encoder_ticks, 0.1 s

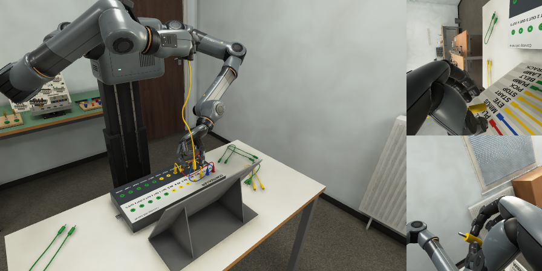R joints 50 55 -22 108 126 -62 24, 501 -16 652, -56 68 -46, 70 69 17, 1, tips 18 33 107, 25 56 109, 6 45 65, -13 42 58. L joints 59 55 -93 110 43 -5 -39, 534 -12 275, 66 -31 -68, 44 90 1, 36, tips 17 -20 123, 26 -73 124, 6 -73 125, -13 -40 67. Torso joints 900. Base. Camera 1104 -448 763, -68 57 -46, 63 77 2
2618,2670,1799,3272,3486,1343,2325,1,18,33,107,25,56,109,6,45,65,-13,42,58,2717,2678,991,3298,2536,1986,1606,36,17,-20,123,26,-73,124,6,-73,125,-13,-40,67,900,0,0,2048

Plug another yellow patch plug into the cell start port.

2617,2670,1799,3271,3486,1343,2325,0,19,36,106,25,53,108,6,45,65,-13,42,58,2719,2679,991,3298,2536,1987,1606,36,17,-20,123,26,-73,124,6,-73,125,-13,-40,67,900,0,0,2048
